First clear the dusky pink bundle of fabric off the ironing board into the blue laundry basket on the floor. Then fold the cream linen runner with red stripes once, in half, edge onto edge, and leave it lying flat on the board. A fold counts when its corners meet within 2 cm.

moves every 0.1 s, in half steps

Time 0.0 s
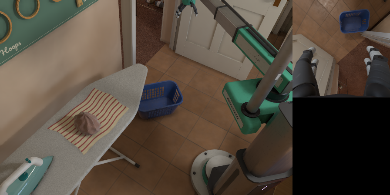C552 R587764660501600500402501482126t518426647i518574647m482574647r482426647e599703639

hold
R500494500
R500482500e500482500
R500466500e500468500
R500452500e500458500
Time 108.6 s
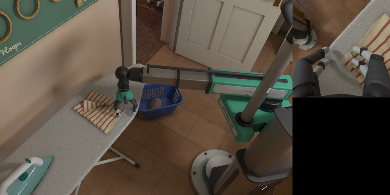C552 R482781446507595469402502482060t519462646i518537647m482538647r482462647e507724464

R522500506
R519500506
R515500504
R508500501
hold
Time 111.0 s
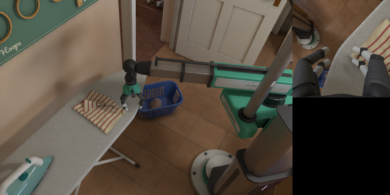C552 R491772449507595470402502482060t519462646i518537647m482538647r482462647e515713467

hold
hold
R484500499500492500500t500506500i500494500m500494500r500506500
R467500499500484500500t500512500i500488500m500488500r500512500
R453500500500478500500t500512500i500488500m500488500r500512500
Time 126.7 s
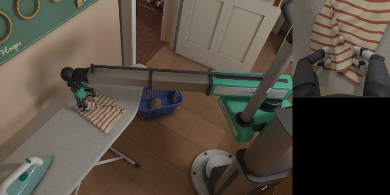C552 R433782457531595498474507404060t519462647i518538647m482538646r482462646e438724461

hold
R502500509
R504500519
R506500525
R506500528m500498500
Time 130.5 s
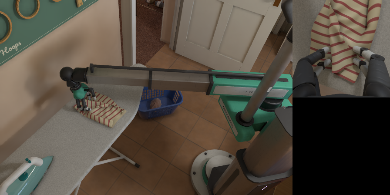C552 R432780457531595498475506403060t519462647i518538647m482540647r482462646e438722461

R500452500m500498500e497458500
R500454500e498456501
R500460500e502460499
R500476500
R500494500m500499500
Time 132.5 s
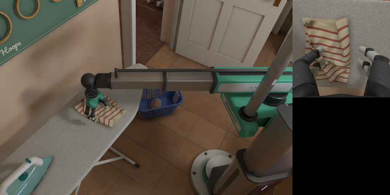C552 R447772436507600499449502414090t519447647i518553647m482553647r482447647e469711442

R523500473504512509500
R519500479503508508500
R510500487501504504500
hold
hold
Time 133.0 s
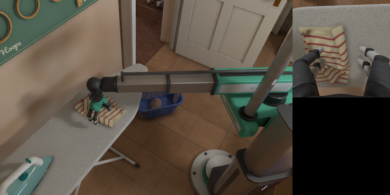C552 R451772431501600501443501418090t519447647i518553647m482553647r482447647e476711437

R500500500500500500500
R502500499
R513500488500490500500
R525500474500482500500
R531500467500480500500
R527500470500480500500
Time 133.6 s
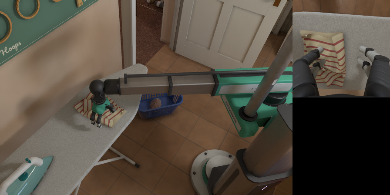C552 R456772427501600501452501412090t519447647i518553647m482553647r482447647e481711433

R514500482500488500500
R504500495500496500500
hold
hold
R502502499
R500512500e500512500
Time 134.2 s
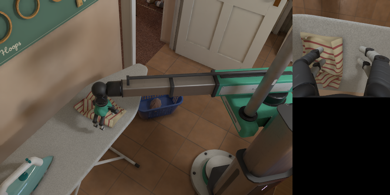C552 R458772424500600501457501410090t519447647i518553647m482553647r482447647e483711431

R500526500e500526500
R500540500e500538500
R500544500e500542500
R500538500e500538500
R500522500
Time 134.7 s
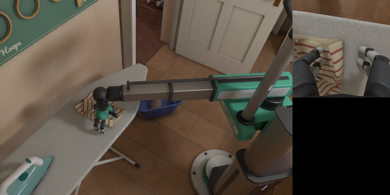C552 R458781424501600501457501410090t519447647i518553647m482553647r482447647e483721431

hold
hold
hold
hold
R497500492
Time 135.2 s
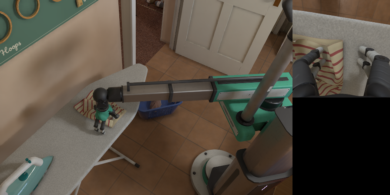C552 R458783424501600501457501410090t519447647i518553647m482553647r482447647e483722431

R494500485
R491500482
R490500480
R491500477
R489500476
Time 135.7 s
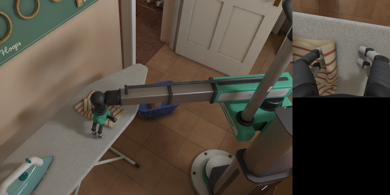C552 R455783418501600501457501410090t519447647i518553647m482553647r482447647e480722426

R489500478
R489500478
R493500480
R494500485
R494500492
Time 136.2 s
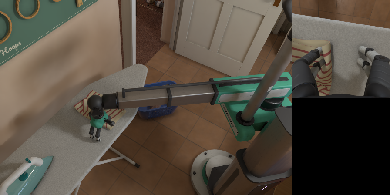C552 R453783414501600501457501410090t519447647i518553647m482553647r482447647e478722421

hold
hold
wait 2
R499500496
R497500490
R494500485
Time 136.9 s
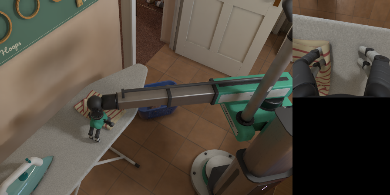C552 R453783412501600501457501410090t519447647i518553647m482553647r482447647e477722420

R491500482
R492500479
R492500479
R493500483
R493500488
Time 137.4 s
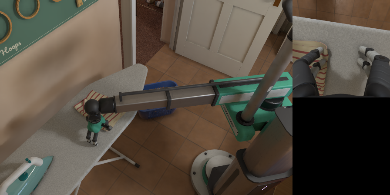C552 R450783407501600501457501410090t519447647i518553647m482553647r482447647e475722415

hold
hold
hold
R500496500
R500482500e500482500
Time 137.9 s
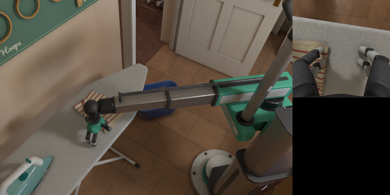C552 R450782406501600501457501410090t519447647i518553647m482553647r482447647e475721414

R500466500e500466500
R500456500e500458500
R500456500e500456500
R500464500e500464500
R500482500
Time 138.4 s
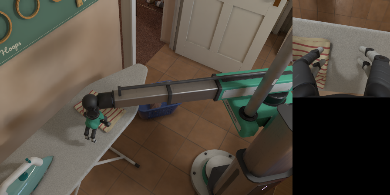C552 R450771406501600501457501410090t519447647i518553647m482553647r482447647e474711414

hold
hold
R493500515499500498500t500506500i500494500m500495500r500506500
R487500530498500494500t500512500i500488500m500489500r500512500
R482500540497500492500i500488500m500489500r500512500
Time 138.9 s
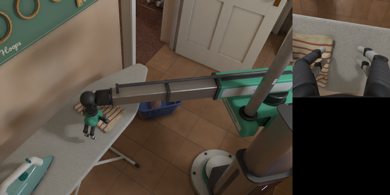C552 R448772411503600500457501410075t519455647i518546647m482546647r482454647e472711418

R482498546496500491500t500508500i500488500m500489500r500512500
R479498555496500491500i500488500m500488500r500512500
R476498558494500489500t500503500i500488500m500488500r500512500
R475498561494500489500t500508500i500488500m500488500r500512500
R476498562496500488500t500512500i500488500m500488500r500512500
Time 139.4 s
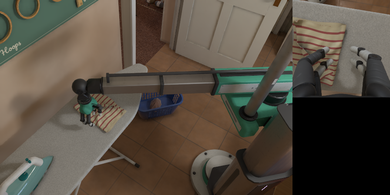C552 R442771426513599495457501410049t519464647i518529647m482530647r482471647e461710433

R476496562496500488500t500512500i500495500m500494500r500505500
R474496562494500489500t500512500i500495500m500494500r500505500
R474496562494500489500t500506500i500497500m500496500r500503500
R476496558494500489500t500502499m500497499
R478494554496500491500t500505499i500491498m500491498r500509498
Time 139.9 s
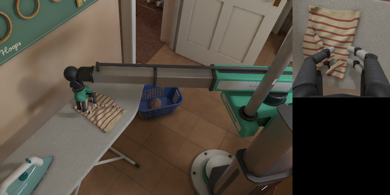C552 R435769443523597490457501410030t519477646i518522647m482522647r482478647e447711451

R481494549497500492500t500502500i500499500m500499500r500501500
R485496541497500492500
R487496532498500494500
R493498520499500496500
hold
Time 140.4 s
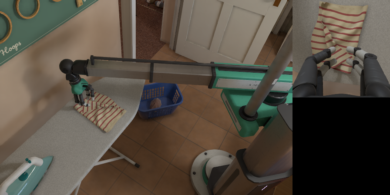C552 R432768452529595488457501410026t519479647i518521647m482521647r482479646e440710462

hold
hold
R501500504
R500500507
hold
R501500502
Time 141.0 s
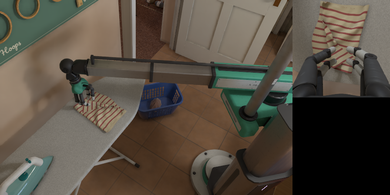C552 R432768452529595488457501410026t519479647i518521647m482521647r482479647e440711463

hold
hold
hold
R500510500e500510500
R500526500e500526500
R500542500e502538499
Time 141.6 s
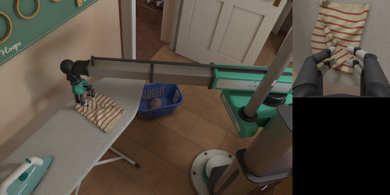C552 R432771453529595488457501410026t519479647i518521647m482521647r482479647e440713463

R500550500e503544498
R500550500e503544498
R499542498e497542500
R500528500e497528500
R500510500
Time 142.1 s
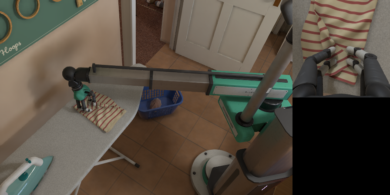C552 R432782452529595488458501409026t519479647i518521647m482521646r482479646e440724462

hold
hold
Rr500499500
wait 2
Rt500505500i500495500m500496500r500504500
hold
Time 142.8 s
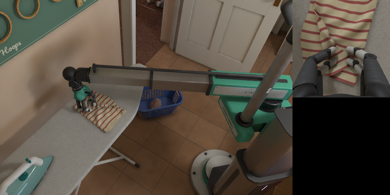C552 R432782452529595488457501409025t519480647i518520647m482521646r482479646e440724462

Rt500505500i500495500m500495500
Rt500505500i500495500m500495500r500504500
Rt500505500i500495500m500495500r500504500
Rt500505500i500495500m500495500r500504500
Rt500505500i500495500m500495500r500505500
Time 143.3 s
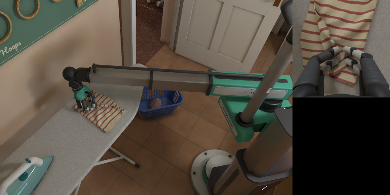C552 R432782452528595488458501409008t519489647i518512647m482517647r482485646e440724462

Rt500505500i500495500m500494500r500505500
Rt500505500i500495500m500499500r500505500
Rt500505500i500495500r500505500
Rt500505500i500494500r500505500
Rt500506500i500494500r500506500
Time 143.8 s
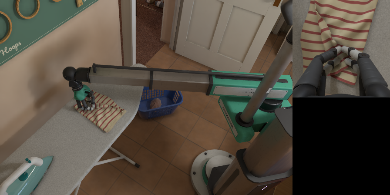C552 R432782452528595488458501409000t519495648i518507648m482517647r482490647e440724463

Ri500493499r500506500
Rr500506500
Rt500506497i500491496m500495499r500505498
Rt500510495i500485493m500489496r500510495
Rt500512494i500484492m500487495r500512494
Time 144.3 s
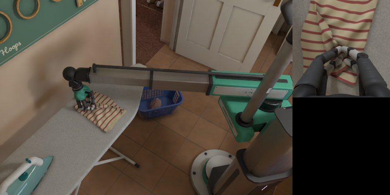C552 R432782452528595488457501410000t519496648i518507649m482512645r482496645e440724462

Rm500490497
Ri500484493r500506498
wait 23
R500500500
R500492500e500492500
R500480500e500480500
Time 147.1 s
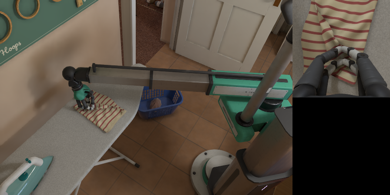C552 R432781452529595488457501410000t519496648i518507649m482509645r482499645e440724463

R500476500e500476500
R500484500
hold
hold
Rt500503497i500493496m500501500r500499500
hold
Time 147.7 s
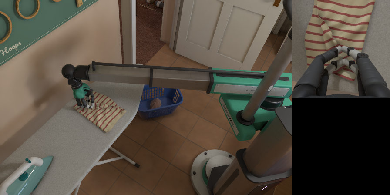C552 R432778452529595488457501410000t519496648i518507649m482509645r482499645e440720463

Rt500504497i500491495m500499500r500500499
Rt500508496i500487494m500494498r500506497
R499500498497500502500t500506497i500490495m500496498r500503498
R496500498491500504500t500492500i500505499m500509501r500488502
R495498496483500507500t500480500i500524500m500523502r500471503
R494496495477500509500t500469500i500531500m500528502r500465503
